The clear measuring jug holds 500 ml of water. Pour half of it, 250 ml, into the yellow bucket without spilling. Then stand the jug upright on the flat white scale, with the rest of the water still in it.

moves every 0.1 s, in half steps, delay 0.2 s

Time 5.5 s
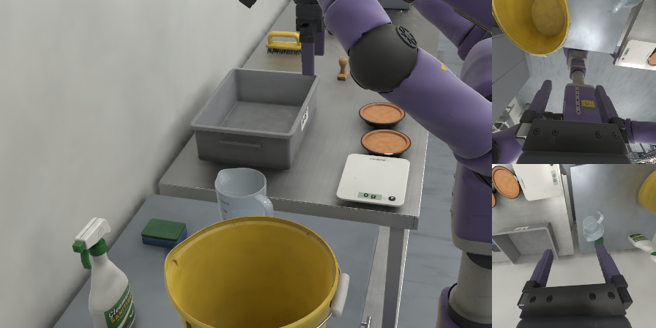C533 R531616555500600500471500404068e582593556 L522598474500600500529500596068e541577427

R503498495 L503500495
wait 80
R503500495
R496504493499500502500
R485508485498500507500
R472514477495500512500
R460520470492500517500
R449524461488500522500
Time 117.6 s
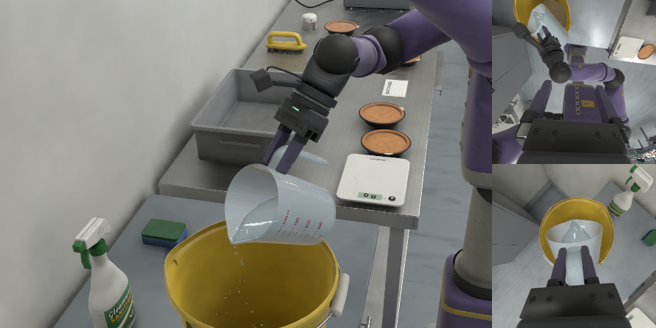C533 R505627446447578466446499584022e557608508 L522564473500600500529500596068e541543428

hold
hold
hold
hold
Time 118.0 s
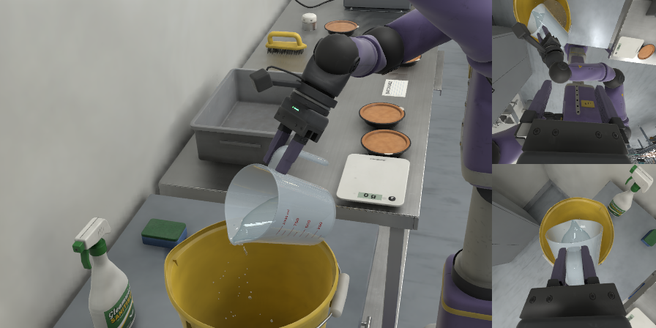C533 R505627446447578466446499584022e557608508 L522564473500600500529500596068e541543428

hold
hold
hold
hold
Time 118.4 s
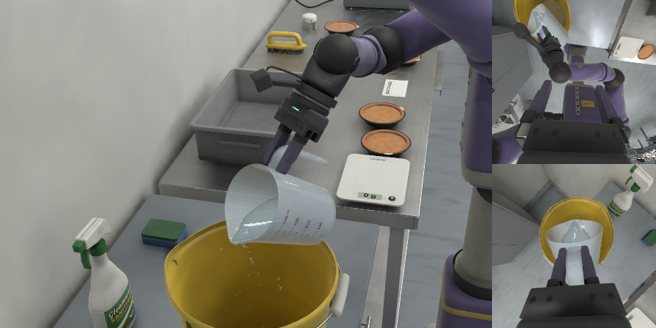C533 R505627446447578467446499584022e557608508 L522564473500600500529500596068e541543428

hold
hold
hold
hold
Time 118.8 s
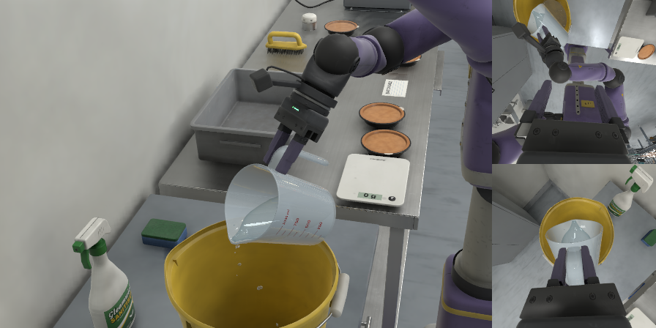C533 R505627446447578466446499584022e557608508 L522564473500600500529500596068e541543428

hold
hold
hold
hold
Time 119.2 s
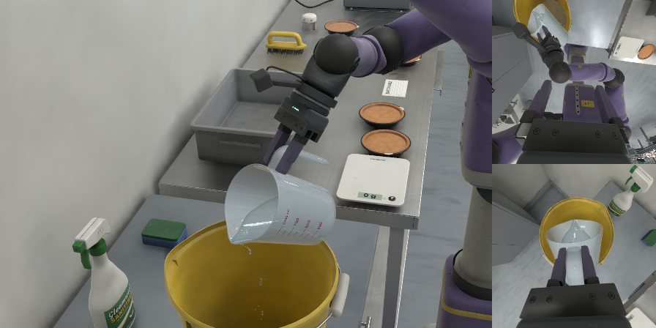C533 R505627446447578466446499584022e557608508 L522564473500600500529500596068e541543428

hold
hold
hold
hold
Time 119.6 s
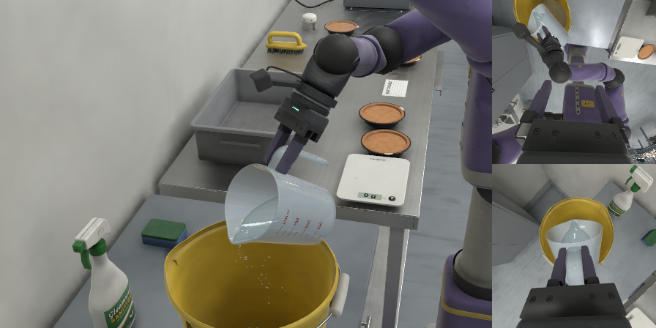C533 R505627446447578466446499584022e557608508 L522564473500600500529500596068e541543428

hold
hold
hold
hold
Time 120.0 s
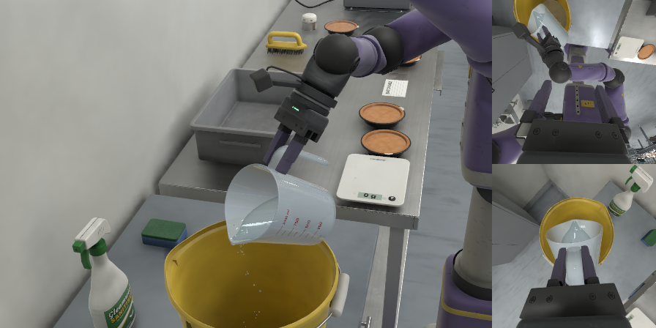C533 R505627446447578466446499584022e557608508 L522564473500600500529500596068e541543428

hold
hold
hold
hold
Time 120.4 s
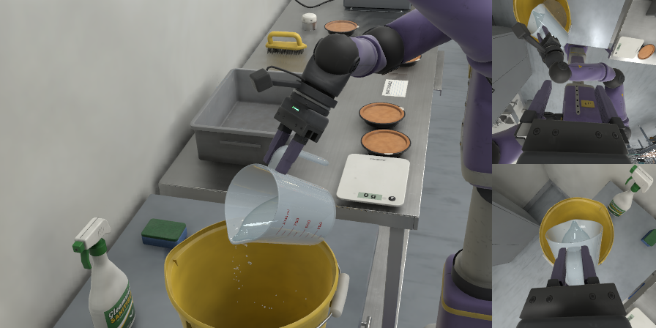C533 R505627446447578466446499584022e557608508 L522564473500600500529500596068e541543428

hold
hold
hold
hold
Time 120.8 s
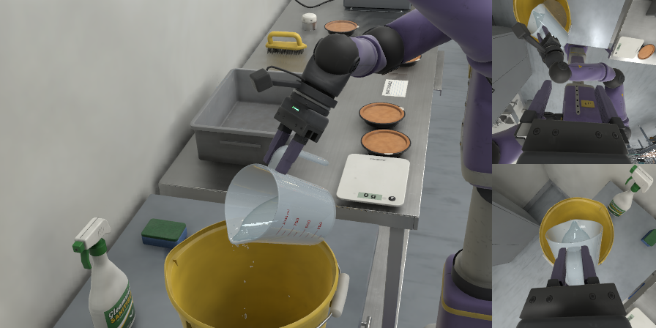C533 R505627446447578466446499584022e557608508 L522564473500600500529500596068e541543428

hold
hold
hold
hold
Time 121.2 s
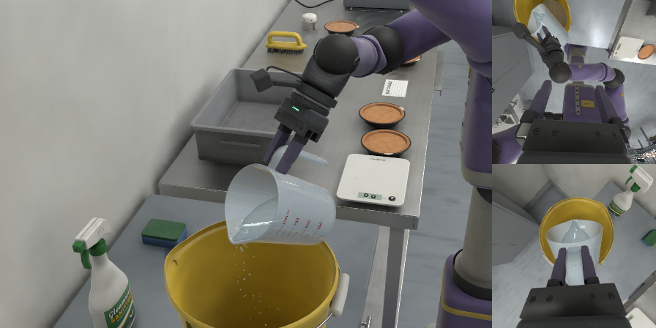C533 R505627446447578466446499584022e557608508 L522564473500600500529500596068e541543428

hold
hold
hold
hold
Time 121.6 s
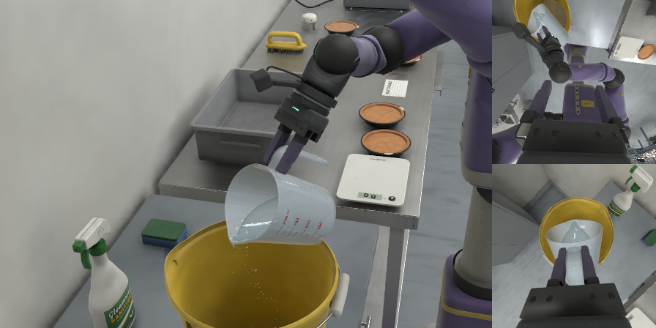C533 R505627446447578466446499584022e557608508 L522564473500600500529500596068e541543428

hold
hold
hold
hold
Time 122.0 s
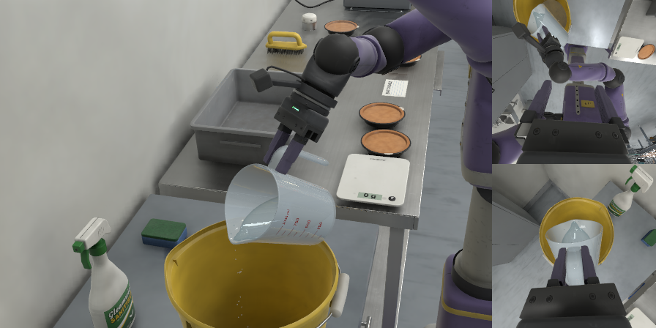C533 R505627446447578466446499584022e557608508 L522564473500600500529500596068e541543428

hold
hold
hold
hold
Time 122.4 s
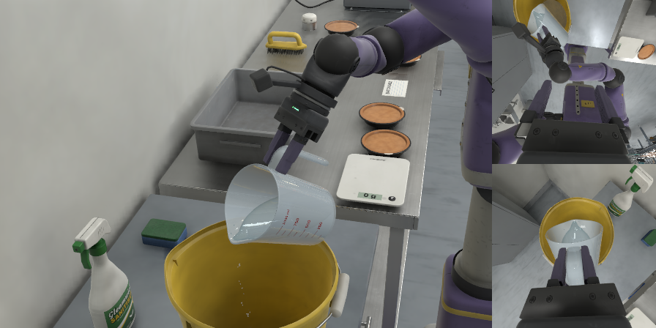C533 R505627446447578466446499584022e557608508 L522564473500600500529500596068e541543428

hold
hold
hold
hold
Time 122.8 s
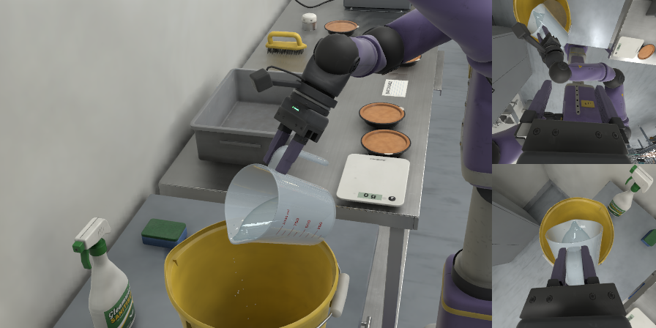C533 R505627446447578466446499584022e557608508 L522564473500600500529500596068e541543428

hold
hold
hold
hold
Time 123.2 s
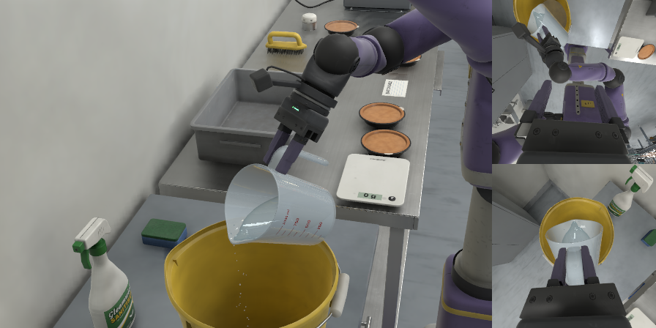C533 R505627446447578466446499584022e557608508 L522564473500600500529500596068e541543428

hold
hold
hold
hold
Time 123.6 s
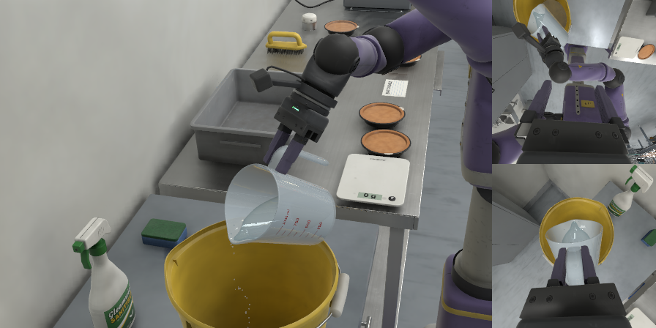C533 R505627446447578466446499584022e557608508 L522564473500600500529500596068e541543428

hold
hold
hold
hold
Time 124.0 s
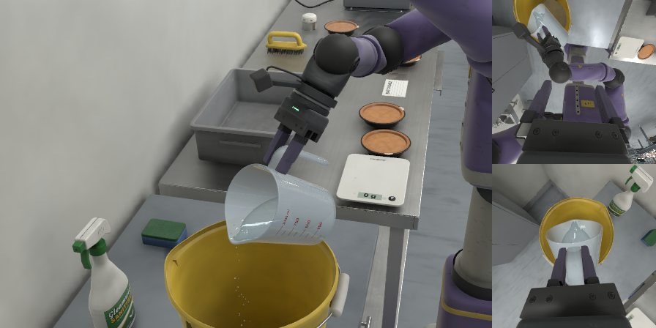C533 R505627446447578466446499584022e557608508 L522564473500600500529500596068e541543428

hold
hold
hold
hold
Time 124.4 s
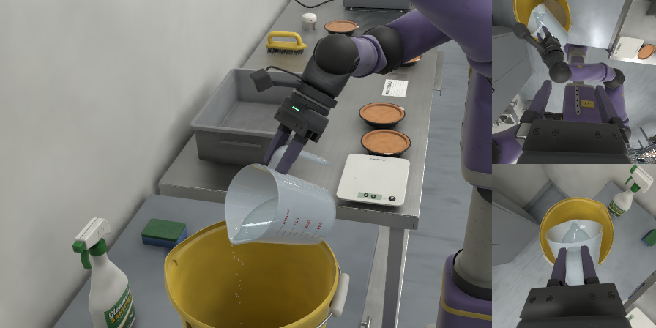C533 R505627446447578466446499584022e557608508 L522564473500600500529500596068e541543428

hold
hold
hold
hold
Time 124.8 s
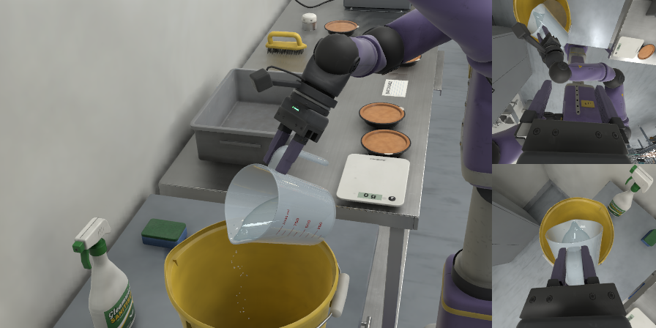C533 R505627446447578466446499584022e557608508 L522564473500600500529500596068e541543428

hold
hold
hold
hold
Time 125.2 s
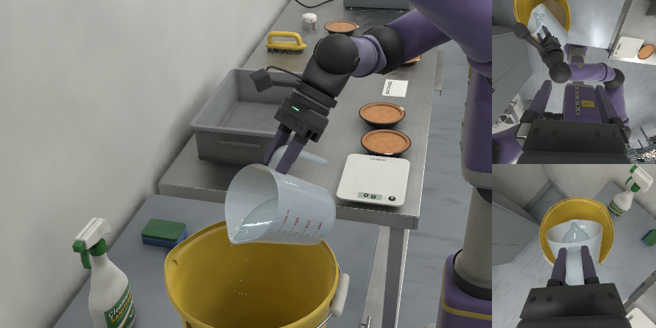C533 R505627446447578467446499584022e557608508 L522564473500600500529500596068e541543428

hold
hold
hold
hold
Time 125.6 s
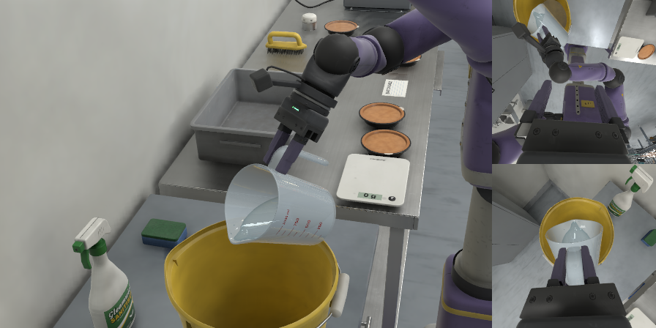C533 R505627446447578466446499584022e557608508 L522564473500600500529500596068e541543428

hold
hold
hold
hold
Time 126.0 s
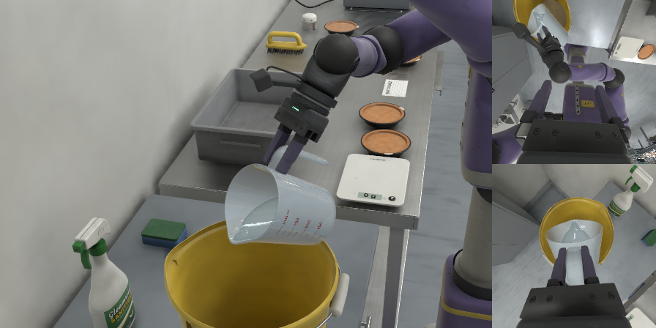C533 R505627446447578466446499584022e557608508 L522564473500600500529500596068e541543428

hold
hold
hold
hold
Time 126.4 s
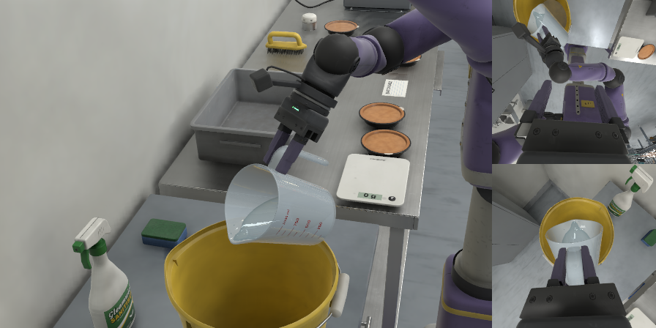C533 R505627446447578466446499584022e557608508 L522564473500600500529500596068e541543428

hold
hold
hold
hold
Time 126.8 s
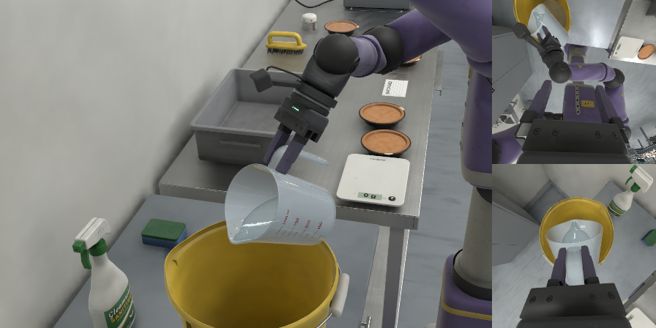C533 R505627446447578466446499584022e557608508 L522564473500600500529500596068e541543428

hold
hold
hold
hold
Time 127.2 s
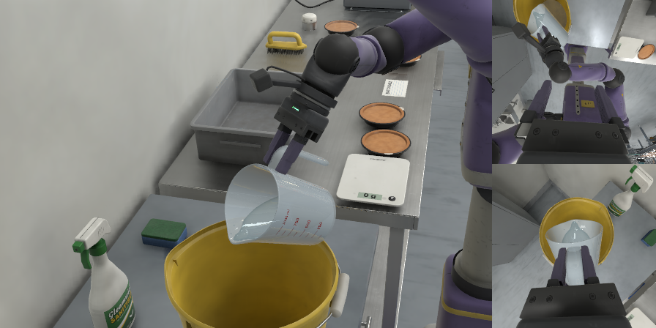C533 R505627446447578466446499584022e557608508 L522564473500600500529500596068e541543428

hold
hold
hold
hold
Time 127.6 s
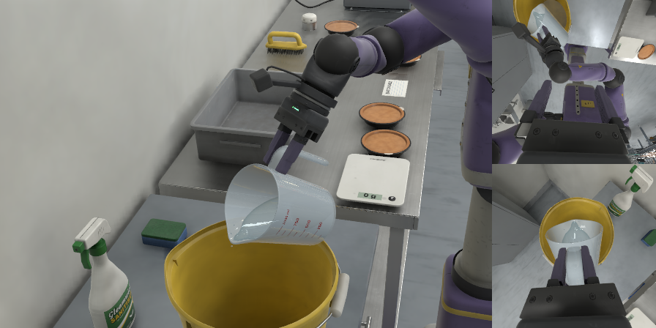C533 R505627446447578466446499584022e557608508 L522564473500600500529500596068e541543428

hold
hold
hold
hold
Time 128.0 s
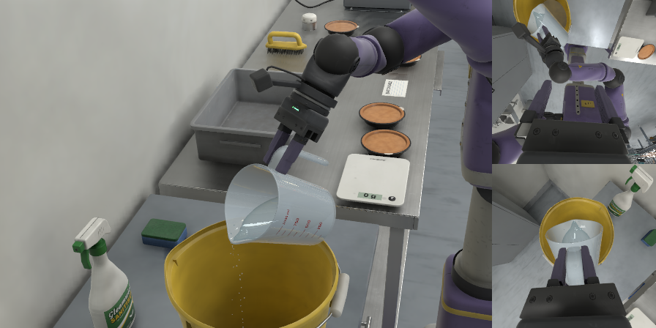C533 R505627446447578466446499584022e557608508 L522564473500600500529500596068e541543428

hold
hold
hold
hold
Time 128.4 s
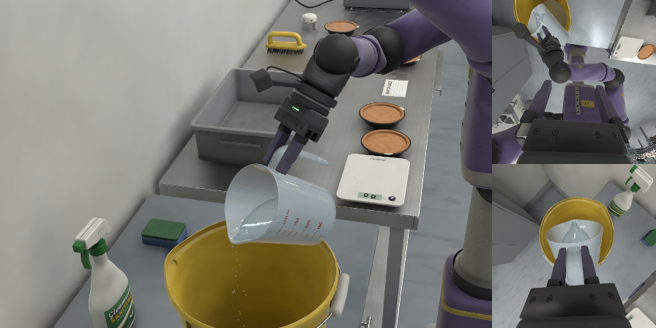C533 R505627446447578466446499584022e557608508 L522564473500600500529500596068e541543428

hold
hold
hold
hold
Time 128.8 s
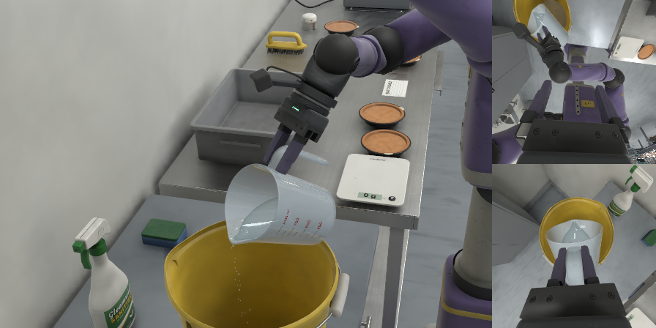C533 R505627446447578466446499584022e557608508 L522564473500600500529500596068e541543428

hold
hold
hold
hold
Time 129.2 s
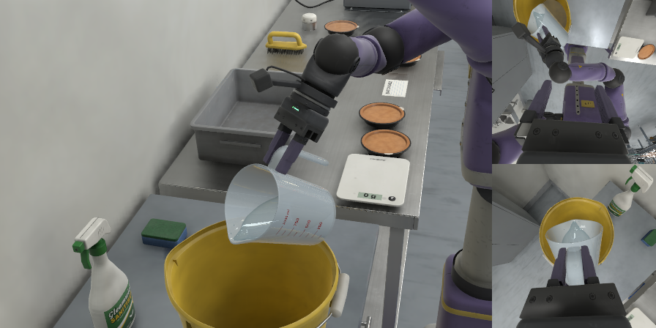C533 R505627446447578466446499584022e557608508 L522564473500600500529500596068e541543428

hold
hold
hold
hold
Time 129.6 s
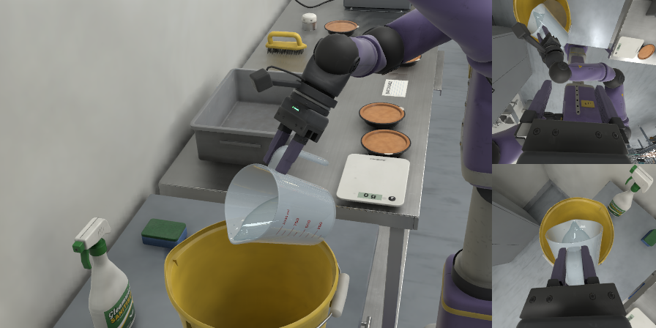C533 R505627446447578466446499584022e557608508 L522564473500600500529500596068e541543428

hold
hold
hold
hold
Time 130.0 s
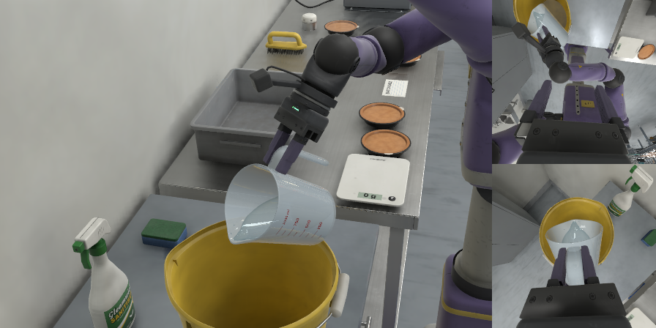C533 R505627446447578467446499584022e557608508 L522564473500600500529500596068e541543428

hold
hold
hold
hold
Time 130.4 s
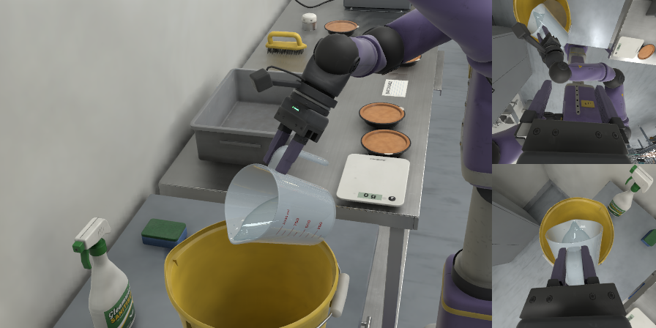C533 R505627446447578466446499584022e557608508 L522564473500600500529500596068e541543428

hold
hold
hold
hold
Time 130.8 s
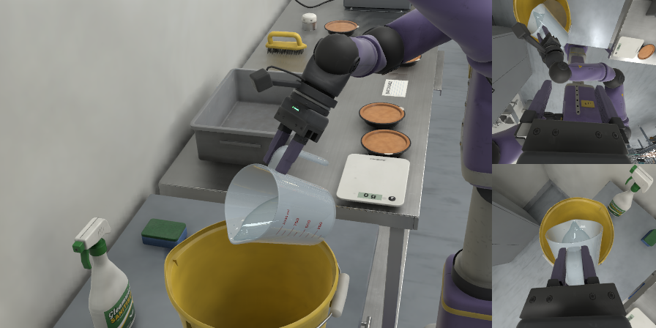C533 R505627446447578466446499584022e557608508 L522564473500600500529500596068e541543428

hold
hold
hold
hold
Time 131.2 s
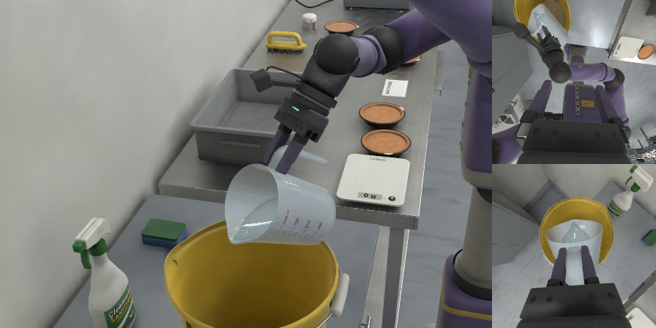C533 R505627446447578467446499584022e557608508 L522564473500600500529500596068e541543428

hold
hold
hold
hold
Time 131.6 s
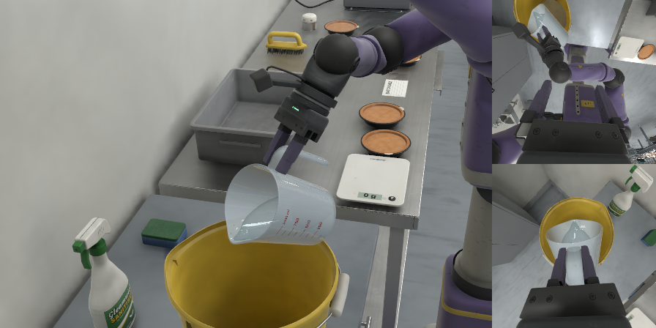C533 R505627446447578466446499584022e557608508 L522564473500600500529500596068e541543428

hold
hold
hold
hold
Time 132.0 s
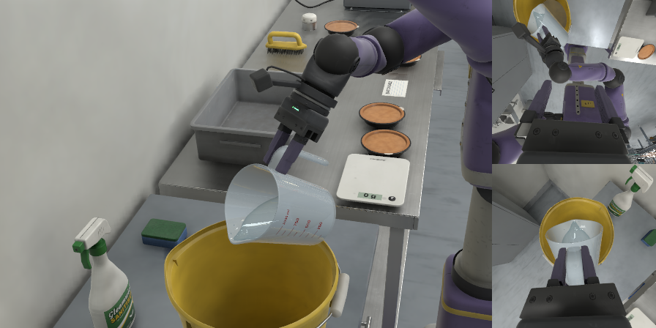C533 R505627446447578466446499584022e557608508 L522564473500600500529500596068e541543428

hold
hold
hold
hold
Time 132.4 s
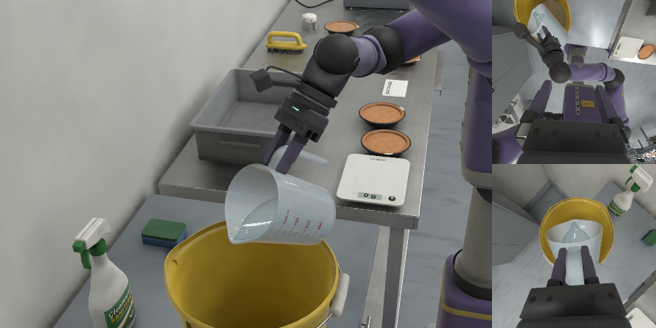C533 R505627446447578466446499584022e557608508 L522564473500600500529500596068e541543428

hold
hold
hold
hold
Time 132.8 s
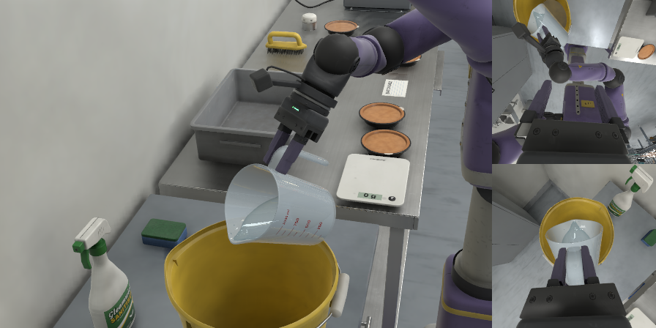C533 R505627446447578466446499584022e557608508 L522564473500600500529500596068e541543428

hold
hold
hold
hold
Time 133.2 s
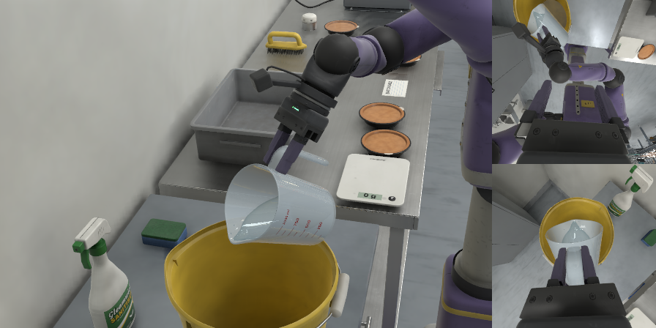C533 R505627446447578466446499584022e557608508 L522564473500600500529500596068e541543428

hold
hold
hold
hold
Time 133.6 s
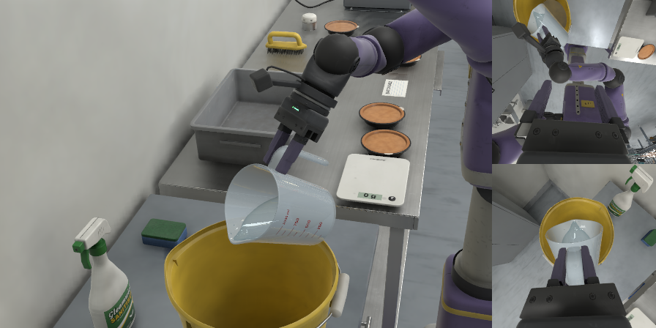C533 R505627446447578466446499584022e557608508 L522564473500600500529500596068e541543428

hold
hold
hold
hold
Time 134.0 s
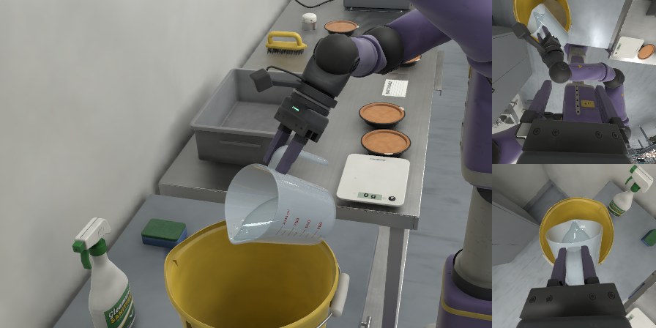C533 R505627446447578466446499584022e557608508 L522564473500600500529500596068e541543428

hold
hold
hold
hold
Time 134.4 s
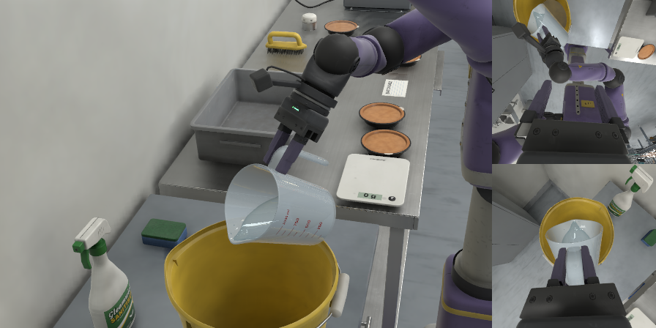C533 R505627446447578466446499584022e557608508 L522564473500600500529500596068e541543428

hold
hold
hold
hold
